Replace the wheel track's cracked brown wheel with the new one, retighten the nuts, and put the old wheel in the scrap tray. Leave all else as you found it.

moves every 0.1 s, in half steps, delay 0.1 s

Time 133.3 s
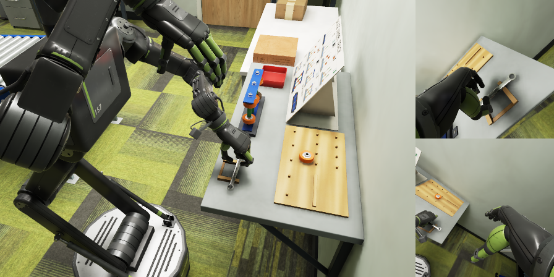C542 R488580388500600500597500474096t515488623i521606624m504606625r487607622l472604602e436571336 L516690432504600499415504552012t517472606i517434608m507457574r490460566l479461560e483657521

L500472500504594503500
L500472498502592502500
L498476498502592502500
L498482498504594503500
L496488497506594501500
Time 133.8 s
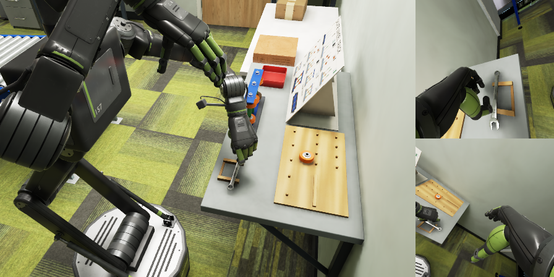C542 R489580388500600500597500474096t515488623i521606624m504606625r487607622l472604602e436571336 L517683432502600501484499599012t517472606i517434608m507457574r490460566l479461560e490643527

L496494497507592497500
L494498497507592495500
L494498497507594497500
L496498499507594497500
L498500500507586495500
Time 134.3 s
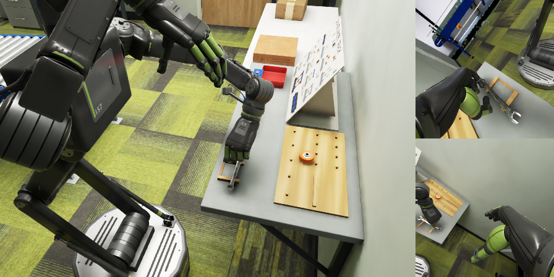C542 R489580388500600500597500474096t515488623i521606624m504606625r487607622l472604602e436571336 L516682432506600504566493575012t517472606i517434608m507457574r490460566l479461560e497639510

L498498500505554497500
hold
hold
hold
hold
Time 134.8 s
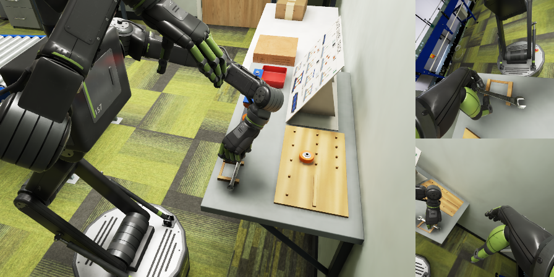C542 R488580388500600500597500474096t515488623i521606624m504606625r487607622l472604602e436571336 L516682431509599504590490542012t517472606i517434608m507457574r490460566l479461560e499636500

hold
Lt501503505i499496506m499500505
Lt501513514i500484515m499497521
Lt500526517i502471516m498476542
Lt498533512i504469509m500445544
Lt499526504i506478501m500447528
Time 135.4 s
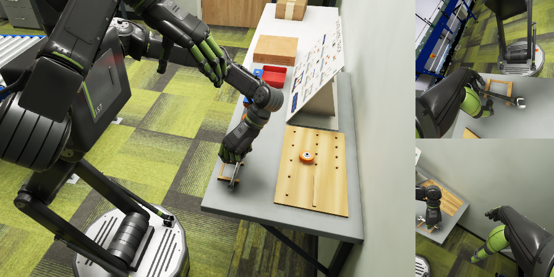C542 R489580388500600500597500474096t515488623i521606624m504606625r487607622l472604602e436571336 L516682431509599504590490542036t518485620i517416623m505453597r490460566l479461560e499636500

Lt498513499i505491499m502461508
Lt499506498i503497499m501483500
Lt499502499
hold
L498498502500510498500t500486501i500514501m500511500
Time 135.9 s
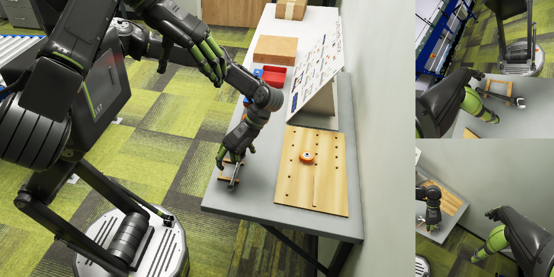C542 R489580388500600500597500474096t515488623i521606624m504606625r487607622l472604602e436571336 L516682431509599504590490542096t515511623i523395624m506395625r490460566l479461560e499636500

L496498499499532492500t500483501i500517501m500512500
L494496497500548488500t500484501i500515501m500512500e506482475
L492496497502554488500t499487500i500513500m500512500
L492496497502556488500t499485500i500513500m500512500
L494498499500556486500t500485500i500512500m500512500
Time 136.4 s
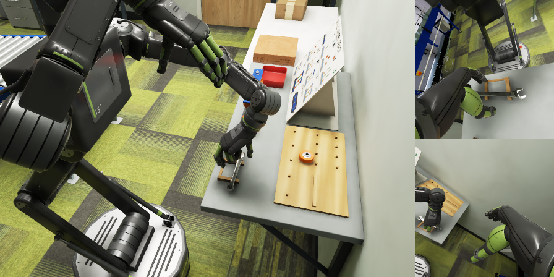C542 R489580388500600500597500474096t515488623i521606624m504606625r487607622l472604602e436571336 L515682431517599501598483513066t515493624i523414625m506409625r490460566l479461560e500633496

L494502501500550486500t500489500i500512500m500512500e506476489
L494510501500536486500t500492500i500505500m500512500
L494518501498520487500t500499500i500505500m500511500e504488503
L494526501496508487500t500498500i500503500m500505500e498506510
L498524502498502489500i500502500m500501500e497510508
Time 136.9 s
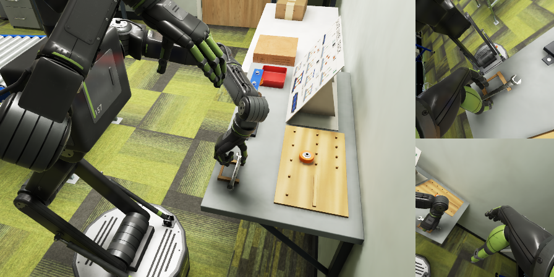C542 R488580388500600500597500474096t515488623i521606624m504606625r487607622l472604602e436571336 L514684430528596492592471475033t515477624i523429625m506429625r490460566l479461560e501629494

L498514502499500496500t501486497i500506499m500505498r500500498l500500498
Lt500498500i500501500m500502500r499500500l500500499
Lt501489498i500506499m500507499r500500498l500500498
Lt500506501i500498500m500498501r500500501l500500501
Lt500505501
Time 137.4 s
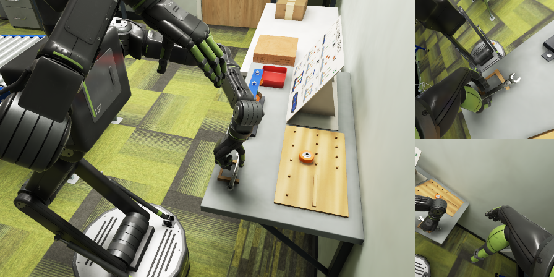C542 R489580388500600500597500474096t515488623i521606624m504606625r487607622l472604602e436571336 L515688430533594491591466475021t515470623i523434625m506434625r490460565l479461559e500631495

hold
hold
L498516500500502500500
L498532498500504498500
L498538498
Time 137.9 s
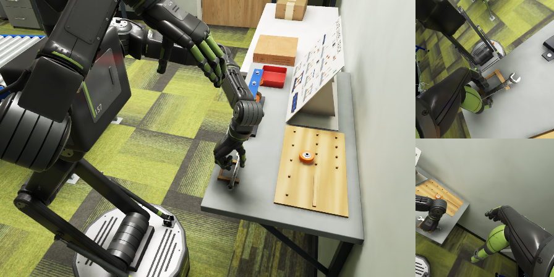C542 R489580388500600500597500474096t515488623i521606624m504606625r487607622l472604602e436571336 L515689430532594491591466474028t515475624i523432625m506432625r490460566l479461560e500631494

L498530500
L498518502
hold
Li501499501
Li501498501
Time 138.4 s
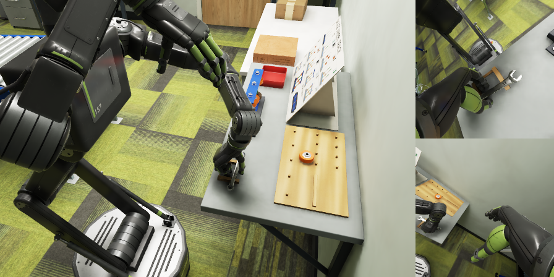C542 R488580388500600500597500474096t515488623i521606624m504606625r487607622l472604602e436571336 L514695429533594490590466473027t515475624i523433624m506432625r490460566l479461560e499634493

Lm501499500
hold
Lt500494500i500502501m500504500
Li500503501
Li500503500m500504500
Lt500495500i500505500m500505500
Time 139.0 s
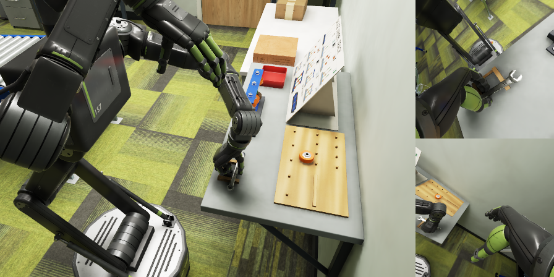C542 R488580388500600500597500474096t515488623i521606624m504606625r487607622l472604602e436571336 L514695429533594490590466473019t515470624i524436625m506435625r490460566l479461560e499634493

Lt500496500i500504500
Lt500496500i500504500m500505500
Lt500500499i500504500m500505500
Lt500501500i500504500m500505500
Li500499500m500505500
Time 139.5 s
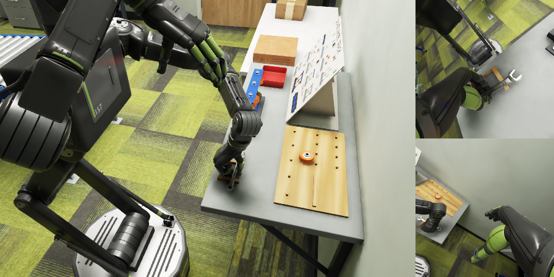C542 R489580388500600500597500474096t515488623i521606624m504606625r487607622l472604602e436571336 L514696429533594491590466473010t515467624i524442625m506442625r490460566l479461560e499634493

Lm500505500
Lt500496499i500502500m500501499
Lt501491497i500505499m500502498r500500498l500500498
Lt501489497r500500497l501500497
Lt501493498i499504499m499503499
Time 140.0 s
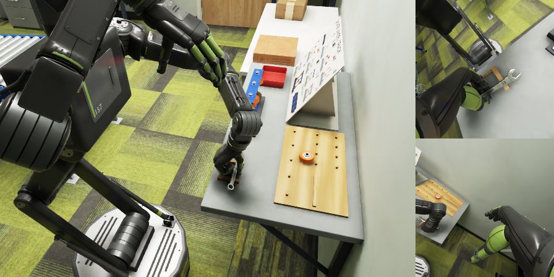C542 R489580388500600500597500474096t515488623i521606624m504606625r487607622l472604602e436571336 L515696429533594491590466473004t515464623i524445625m507445625r490460565l478461559e499634493

Lt500496499i499503499m499504498r500500497l501499497
Lr500500497
Ll500500498
Lm500503499r500500497l500500498
Ll500500498
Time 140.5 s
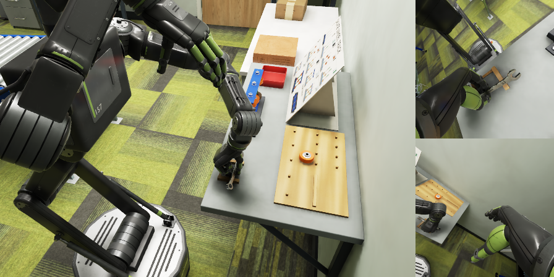C542 R489580388500600500597500474096t515488623i521606624m504606625r487607622l472604602e436571336 L515696429533594491590466473001t515462623i523447624m506446624r490460561l479460555e499634493

L500498502499502504500t500496499r500499497l500499498
L502496500503502517500l500499498
L504496499509500530500
L505496497512500537500r500499499l500499499
L506496499512500537500i500503499l500499499
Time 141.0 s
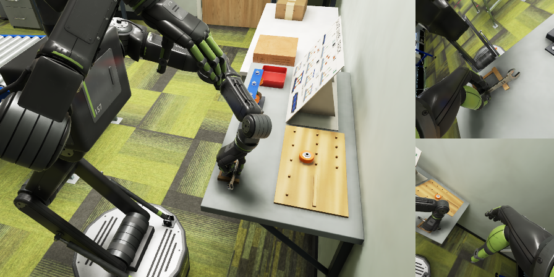C542 R489580388500600500597500474096t515488623i521606624m504606625r487607622l472604602e436571336 L515696429518598495594481472001t515463623i523447624m506447624r490459557l478459552e499635489

L504496499510500534500r500499499
L504496499509500532500t499495499r499499499
L500500502509500528500e474484404
L499500504508500522500e464476404
L504494501e466482427
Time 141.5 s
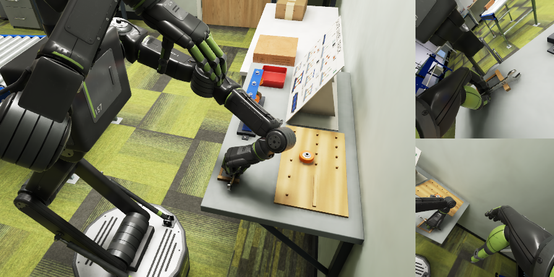C542 R489580388500600500597500474096t515488623i521606624m504606625r487607622l472604602e436571336 L515696429487599504595514471000t514463624i524448624m506447624r490458556l478458551e494633468

L504492501e482492462
Le494496489
L499498506
hold
hold
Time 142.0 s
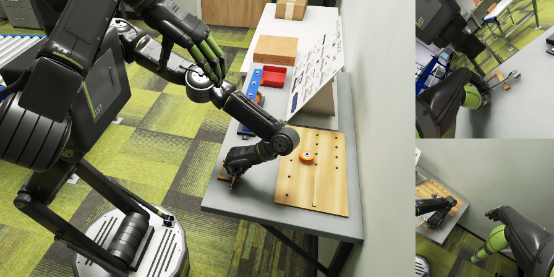C542 R489580388500600500597500474096t515488623i521606624m504606625r487607622l472604602e436571336 L516695429485599504595516471000t514463624i524448624m506447624r490458556l478458551e489631458

hold
hold
Lt501496499m500502500r500499500
Lt500499500i500501500m500501500r500499500
Lt500502500i500498500m500498500r500501500
Lt500503500i500497500m500497500r500501500
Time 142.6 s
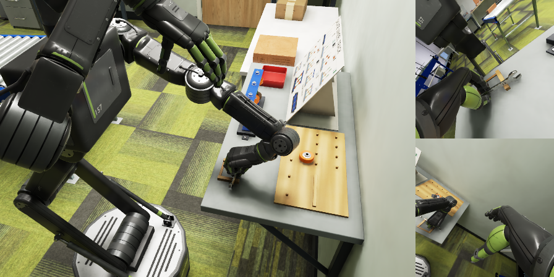C542 R489580388500600500597500474096t515488623i521606624m504606625r487607622l472604602e436571336 L516695429485599505595516471001t514463624i524447624m506447625r490457556l478458551e489631457

hold
hold
Li500497500m500497500r500501502l500501501
Li500497501m500497500r500501506l501502505
L497498504498500498500i500497501m500497500l500501504
L495498505497500493500i500498501l500501503
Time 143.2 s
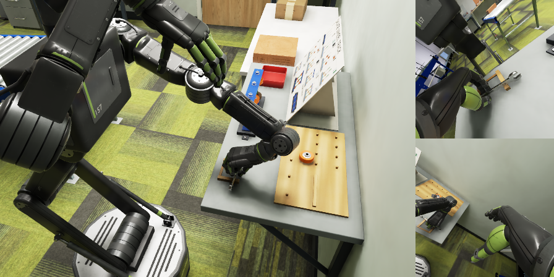C542 R489580388500600500597500474096t515488623i521606624m504606625r487607622l472604602e436571336 L516695429485599505595516471008t514466624i524443625m506442625r490459559l478460553e489631457

L495494505496500489500r500500502l501502503
L495492505495500485500i500499500r500500502l501501503
L495492503493500483500r500500502e525482557
L496494501494500489500r500500502l500500502
Lr500500502
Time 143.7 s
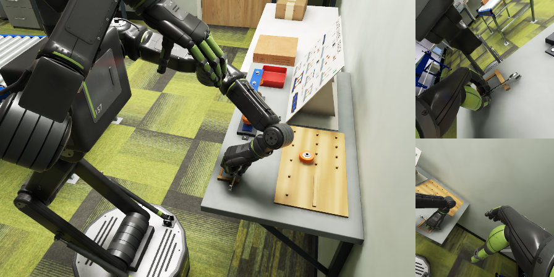C542 R489580388500600500597500474096t515488623i521606624m504606625r487607622l472604602e436571336 L516695429496600501596504471010t514466624i524441625m506440625r490460564l479461558e498625473

Ll500500501
L498498502500500500500
L497498504
hold
hold
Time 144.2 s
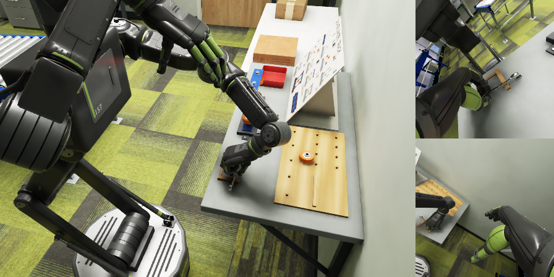C542 R489580388500600500597500474096t515488623i521606624m504606625r487607622l472604602e436571336 L515694429498600500596502471011t514466624i524440625m506440625r490459566l478461559e498624474

hold
L500496502
L500496500
L500496500
hold
hold
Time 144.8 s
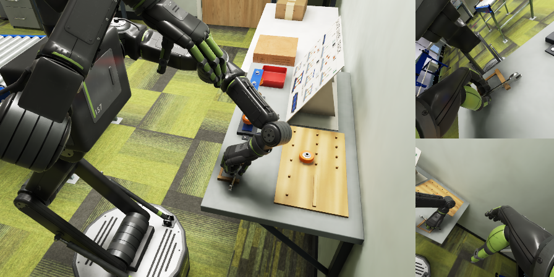C542 R489580388500600500597500474096t515488623i521606624m504606625r487607622l472604602e436571336 L516694428498600500596502471011t514466624i524440625m506440625r490459566l478461559e498624474

hold
hold
L497500504
hold
L499498504
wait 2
Lt501496500i500505500m500504500
hold
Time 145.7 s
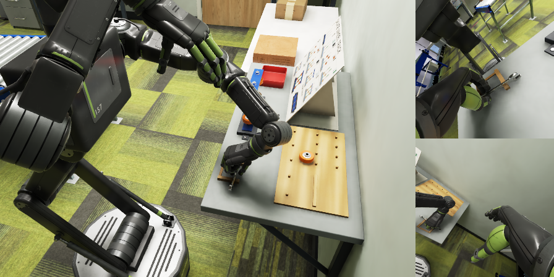C542 R489580388500600500597500474096t515488623i521606624m504606625r487607622l472604602e436571336 L516694429498600500596502471010t514466624i524440625m506441625r490459566l478461559e498624474

Li500505500m500504500
Lt500497500i500505500m500504500
Lt500502500i500505500m500504500
Lt500497499i499502499m500501499
Lt501486495i498506497m500504497r500500498l501499498
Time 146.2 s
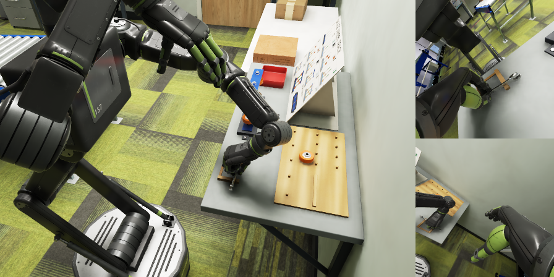C542 R488580388500600500597500474096t515488623i521606624m504606625r487607622l472604602e436571336 L516694429498600500596502471002t515464624i524447626m506446625r490459566l478461559e498624474

Lt503476490i497508495m499507495r500500497
Lt503476490i497511495m499510495l501499497
Lr500500497
Li498513495r500500497l500500498
Lt503479491l500500498
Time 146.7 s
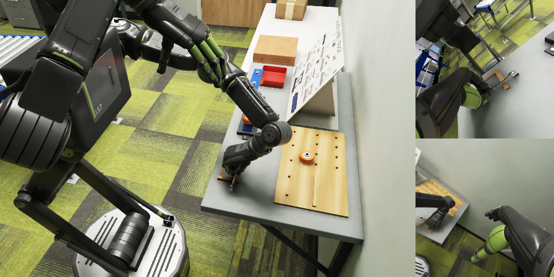C542 R489580388500600500597500474096t515488623i521606624m504606625r487607622l472604602e436571336 L516694429498600500596502471000t515460623i523446625m505446624r490459562l479460556e498624474

Lr500500497l500500498
L497494504498500498500
L493476503497498491500r500499497l500499498
L489456502496494485500
L489438506499472484500
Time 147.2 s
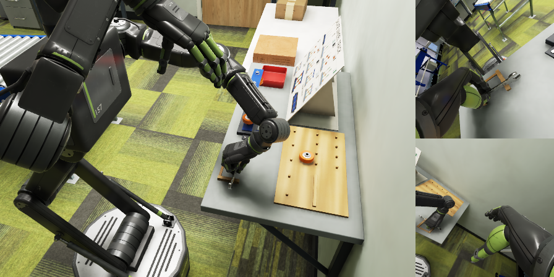C542 R489580388500600500597500474096t515488623i521606624m504606625r487607622l472604602e436571336 L515691429502600499596497472000t515460623i524447625m505446625r490459558l478460553e499623477

L490426512498448487500r500499498l500499498e518448572
L491420515498432489500e512446583
Re502500500 L493422517499424492500e506450584
L495440515499420496500e498460579
L500466514500416500500
